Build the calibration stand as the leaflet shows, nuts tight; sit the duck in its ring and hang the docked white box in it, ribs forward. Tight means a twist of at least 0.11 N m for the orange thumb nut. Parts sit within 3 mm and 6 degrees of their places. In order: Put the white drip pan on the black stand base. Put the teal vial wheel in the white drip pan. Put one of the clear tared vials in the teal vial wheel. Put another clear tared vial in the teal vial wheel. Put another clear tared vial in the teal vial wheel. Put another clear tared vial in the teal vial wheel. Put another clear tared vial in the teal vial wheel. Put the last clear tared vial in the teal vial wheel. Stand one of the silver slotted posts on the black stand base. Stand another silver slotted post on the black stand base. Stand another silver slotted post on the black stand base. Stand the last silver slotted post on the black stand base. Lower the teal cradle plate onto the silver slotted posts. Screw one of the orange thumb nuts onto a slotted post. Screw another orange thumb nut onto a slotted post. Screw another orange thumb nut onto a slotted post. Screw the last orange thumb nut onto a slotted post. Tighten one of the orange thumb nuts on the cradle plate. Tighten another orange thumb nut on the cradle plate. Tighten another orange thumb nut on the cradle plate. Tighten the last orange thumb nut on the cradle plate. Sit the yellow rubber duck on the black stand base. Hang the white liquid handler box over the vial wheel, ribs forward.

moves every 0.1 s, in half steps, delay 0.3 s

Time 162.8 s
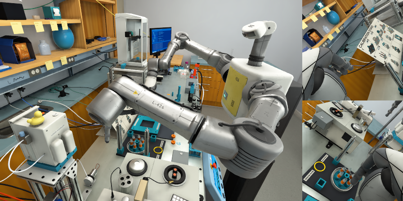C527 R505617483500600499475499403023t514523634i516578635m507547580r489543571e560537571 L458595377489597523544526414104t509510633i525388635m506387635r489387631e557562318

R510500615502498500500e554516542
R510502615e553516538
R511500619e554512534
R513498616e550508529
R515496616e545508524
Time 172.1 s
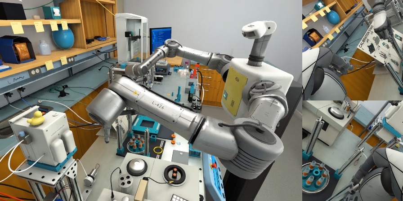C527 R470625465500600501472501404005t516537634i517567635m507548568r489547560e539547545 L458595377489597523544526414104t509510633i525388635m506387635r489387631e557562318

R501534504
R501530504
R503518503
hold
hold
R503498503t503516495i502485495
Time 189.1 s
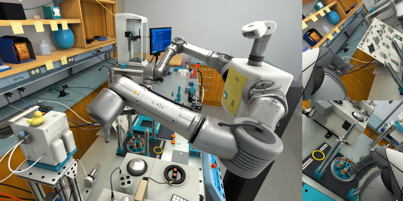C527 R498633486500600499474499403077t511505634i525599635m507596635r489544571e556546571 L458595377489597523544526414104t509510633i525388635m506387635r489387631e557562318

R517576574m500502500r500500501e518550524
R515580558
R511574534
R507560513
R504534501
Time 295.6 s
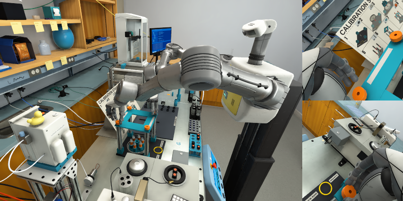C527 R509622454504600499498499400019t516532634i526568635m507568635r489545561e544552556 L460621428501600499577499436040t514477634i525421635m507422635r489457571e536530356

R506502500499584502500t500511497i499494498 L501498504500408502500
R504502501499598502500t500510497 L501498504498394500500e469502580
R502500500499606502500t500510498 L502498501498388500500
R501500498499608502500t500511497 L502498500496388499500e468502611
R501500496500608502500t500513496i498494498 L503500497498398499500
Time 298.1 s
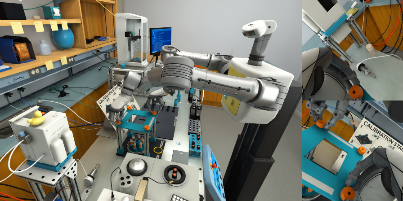C527 R509620454498600497403498524025t515529634i526571635m506570635r488546560e534555535 L460624428500600500555500583023t515469634i525431635m507430635r489457571e526541382

R502498500498382499500i500501500r500499506 L505498495502590500500t502476491i498513496m500513495r500500497
R502496500496394499500 L504496493502586501500t502476491r500500497
R502496500496404499500r500500503 L503498495502580501500t502477492i498511497r500499497e520506433
R500496500496414499500 L501498496502572500500t501479493i498510497m499511496r500499497
R496494499498426500500e493462473 L501498498502562500500t501481494i498509497m499510497r500499497
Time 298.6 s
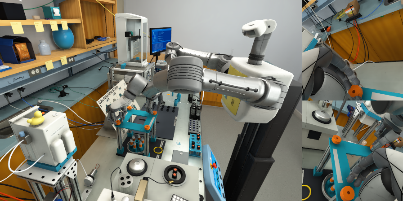C527 R509620454502600498429500430039t514523634i526578636m507579635r489544569e544552557 L460624428501600499594500535019t516466633i526433635m507431634r489456566e529538367

R496494499498430500500e484534487 L501498498502558501500t501483495i499508498m499509497
R501498498500420498500e470608487 L501498498502566500500t500485496i499507498m500508497r500499498
R502498500500402498500 L501500498501580498500t500486496i499506498m500506497
R504498501499396496500 L500500498501584498500t500488497i499505498m500505498r500498499e506460515
R503496497499408496500 L499500494502574501500t500488497i499504499
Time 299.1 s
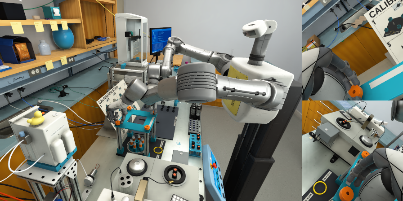C527 R508620454503600499492499400039t514523634i526578636m507579635r489544571e545544556 L460624427500600499597500476020t516467634i525432635m506431635r489455562e534539354

R503496497500422498500 L497498497502560501500t500486496i499506498m500506498e493514506
R503500497502430500500 L500498498500556502500t500483495i499507498m500507498e488574476
R501500498502430500500 L501500498500566500500t500483495i499508498m500508498e481612474
R501500498504426499500 L503500495500578498500t500483495i499508498
R502498500504440499500 L503500497501590498500t500484495
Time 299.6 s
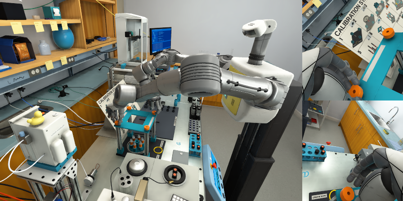C527 R509619454504600500566498425039t514523634i526578636m507579635r489544571e537562544 L460624427500600499564500423020t516468634i525432635m507431635r489453560e536534353

R502498500502468500500 L502500501501596498500t500486496
L503500503500600498500t499488497i499507498m500508497e456564602
L503500505500600498500t499489497m500507497
L503500505500596498500t499490497i499506498
L505500503498584499500t499490497i499505499m500506498
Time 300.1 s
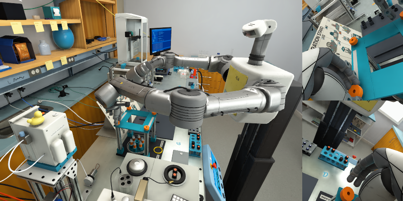C527 R509620454503600502592498461039t514523634i526578636m507579635r489544571e532564530 L460624426499600500495500400020t516467634i525432635m507430635r489453560e530557354

L509500502498560499500t499490497
R504498501 L511498503498530499500t499489497
Lt499489497
Lt499489497
L508500498t499493498i500503499m499504499
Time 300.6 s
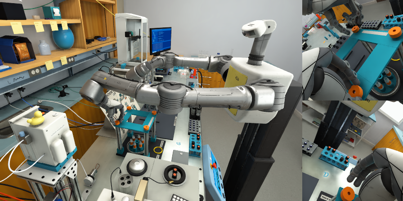C527 R509620454503600503592498461039t514523634i526578636m507579635r489544571e532564529 L459624426500600501433501426020t516468634i525432635m507431635r489453560e523564385

Lt499494498
Lt499494499r500501500
Lt499491498i499504499m500505498
Lt499487497i499505499m500507498
Ri500498500m500499501 L508498500t500490497i499504499m500505498
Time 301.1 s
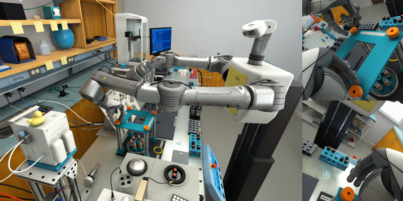C527 R509620454503600503592498461039t514523634i526578636m507579635r489544571e532564529 L459624427500600500432500427021t516468634i526432635m507431635r489453560e522564389

R504504501t501504501i500495500m500495501 L506498500500506500500t500497499i500501499m500502499
R504508501t501507501i500495500m500492500 L508498500500510500500t500501500i500499500m500499500
R503508503t501509501i500495500 L511498503498508500500t500502500
R500506502t501505500i500495500m500494500 L511494501499500502500t500502500m500499500
Rt500502499i500498499m500498499 L510490500499484502500i500499500
R504500499t501511496i499495498m499494497r500500498 L511486493500468500500t500503500i500498500m500497500
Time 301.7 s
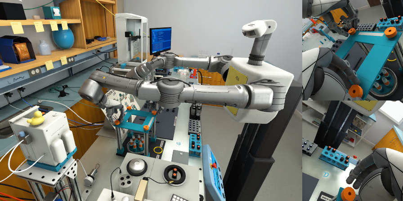C527 R509621454503600503592498461028t515528635i526573636m507572636r489544571e532565529 L459624427500600501429501430023t515469634i526431635m507429635r489454560e522564396

R506500499500504500500t501513496i499495498m499494497r500500497 L511484493502454500500t499506500i500493499m500494500r500501503
R504500501500524500500t501515496i499494499m500493498r500500497 L510488498502430500500t499506500i500492500m500493500r500501506
R502498501500548500500t501517495i499492498m500491497r500500497e510496539 L509492502500404502500r500501506e533484360
R503498503500574500500t501518495i499491498r500500497 L509496502502388501500r500501506e541470366
R505500503500594502500t501520493i498490497m499490496r500500497 L509496502502386501500t500501500r500501505e545456392
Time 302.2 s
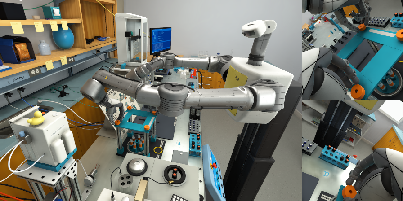C527 R509622454504600503591498459020t516533633i525570635m506570635r489544569e532566530 L459622427500600499448499415034t514474634i526425635m507425635r489455562e523563380

R505500505498592500500t501521493i498489497m499489496r500501497 L507496504504398501500e536446431
R503498505498582500500t501522493i498488497m500488496r500501497 L506496507505412503500
R501500504498576500500t501521493m500489496r500501497 L503498503503420503500
R500500502499574502500t501520494i499490497m500490497r500501497 L502500501502422501500r500500501
R502502500499572502500t500517495i499492498m500492497e525446533 L505498503502424501500e503488497
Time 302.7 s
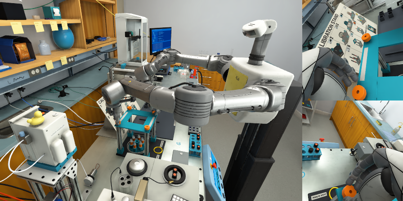C527 R509622454505600501544499410019t516534634i525569635m506568635r489545564e538562547 L460622427501600498536498407040t514477634i526421635m507421635r489456571e532553350

R504502501499572502500t500514496i499493498m500494498r500501499 L505498505500424502500
R504502501498572500500t500512497i499495499m500495498e516458515 L502498501501422504500
R506502500498574500500t499510497 L500500502501418504500
R506502500498578500500t499509498i499496499m500496499 L499500504500414502500
R506504499499590502500t499508498 L499500504498402500500e469506566
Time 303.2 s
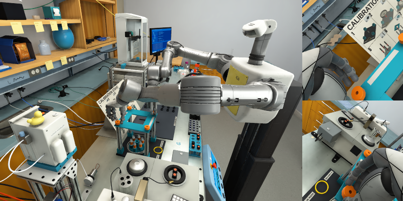C527 R509622454504600499481500402019t516533634i526569635m507568635r489546560e545550557 L460621427502600499587498451040t514477634i526421635m507421635r489456571e536544347

R504502499499602502500t499508498i500497499m500497499 L500500502498392500500
R502502500499608502500t499508498e468552454 L500498502499386502500e464500602
R501502498500608502500t499508498 L502498500498388500500
R503502495502606501500t499509498 L501496498496402501500
R503502495502604501500t499510497i499496498m499496498 L503498497496422499500
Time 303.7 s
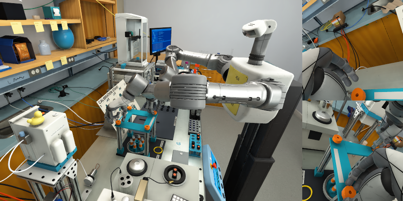C527 R509622454502600495417499444021t516532634i526569635m507569635r489546560e545558559 L460622428501600501594499533040t514477634i526421635m507421635r489456571e530547358

R503500497504594501500t499510497e462506404 L504498499496456499500
R503500497504572501500t499511497i499495499m500495499e472486422
R503500497504540501500t500516495i499492498m500493498 L504496499498498500500
R504500499t500522493i498489497m500490496
Rt500520493i498490497
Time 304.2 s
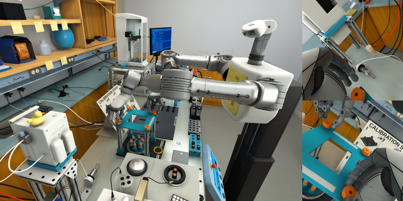C527 R509622455498600495404499528020t516532634i526569634m506568635r489546560e535564540 L459622428500600501555499584040t514477634i526421635m507421635r489456571e525549377

Rt500519494m500491497
Rt500518494i499491497m499492497
Rt500518494
Rt499517495i499491498
R504500499500502500500t499513496i499494498m500494498 Lt500499500i500502500m500502500
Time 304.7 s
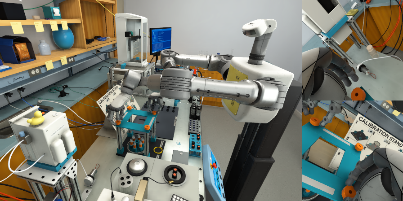C527 R509622454497600497408498538019t516533634i525568635m507568635r489546560e533562534 L460622427500600500555500584040t514477634i526421635m507421635r489456571e524549378

R502500500500508500500t500504499i499498499m500498499e498490492 L502504501t501495500i500506500m500505500
R502500500500510500500t500499500i500500499m501500500e498480484 L504508501t501492500m500508500
R502498500500508500500i500501500m500501500e499476488 L504508501t501496500i500505500m500505500
R502496500500498500500m500501500e501478498 L504504501t501497500i500505500m500505500
R502490500500472500500t500500499i500501501m500501500e508480525 Lt500497500
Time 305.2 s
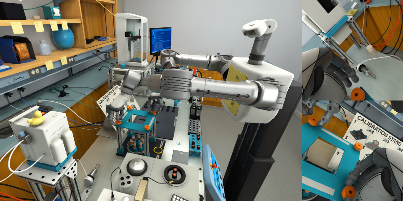C527 R509622454497600497409498542021t516532634i526569635m506568635r489546560e533561533 L460623428500600500555500584033t515474634i526425636m507425635r489456571e525549378

R502482501500442500500t500498500i500503500m500503500 L502500501500504500500t501497500
R503486503500410500500t499493500i500507500m500508500r500499503e531502591 L502500501500524500500t500496499i499503499m500503499
R503494503498388500500i500507500m500508500r500498506 L504498501500548500500t501486496i498507498m500507497r500500497e509492461
R501498504498378500500t499495500r500497507 L505498497500572500500t502477492i498511496m499512495
R501496504498378500500r500499506 L503498495502588500500t502479493r500500497
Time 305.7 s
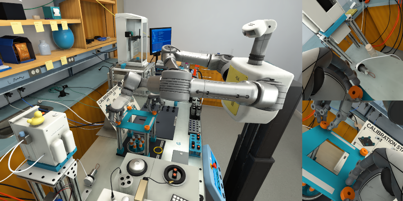C527 R509620454498600497402499518026t515530634i526572635m507572635r489546560e535555536 L460624427500600500557500582023t515469634i526431635m507430636r489456571e524550378

R500496502498388499500r500500504 L505498495502590501500t501480493i499510497m500512495r500500497e525494419
R500496500496398499500i500501500r500500503 L504496493502584501500t501480494i499509498r500500497
R500496500496408499500 L503496495502574500500t501482494i499508498m500511496r500500497
R498496500496418499500 L501498496502566500500t501483495i499507498m499510496r500499497
R496496499498428500500e489474472 L501498498502560501500t500486496i499505498m499508497r500499497
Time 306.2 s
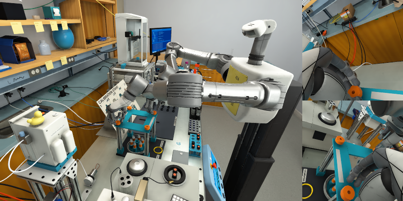C527 R509620454503600498434500425039t514523634i526578635m507579635r489544570e545552558 L460624428500600499596500529018t516467633i525434635m507431635r489456567e529548362

R497496497498428500500e481552488 L501496498502560501500t500489497i499504499m500506498r500499497
R501498498500412498500e469612483 L501498498502572500500t500491498i499503499r500499497
R504498501500396498500 L501498498501586498500t500491498
R506498499499394496500 L499498496502584500500t500492498m500505498r500499499e504466507
R505496495500404498500 L499498494502576500500t500492498i500502500
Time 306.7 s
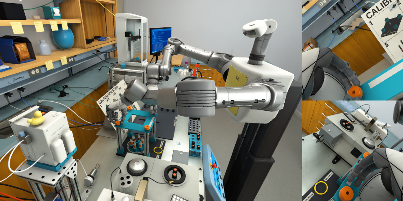C527 R508620454503600499498499400039t514523634i526579635m507579635r489543571e545545556 L460624427500600499596500471019t516468634i526434635m507431635r489455562e534548350

R503496495501412498500 L499498496502570501500t500491498e489530507
R503498497501418498500 L502498500500576500500t500491498i500503499e481594499
R503500497501420498500 L501498496500582500500t500492498m499505498
R501500498502442500500 L503500497501590498500t499493498i499502499
R504498499502470500500 L502498501501596498500t499494498i499503499
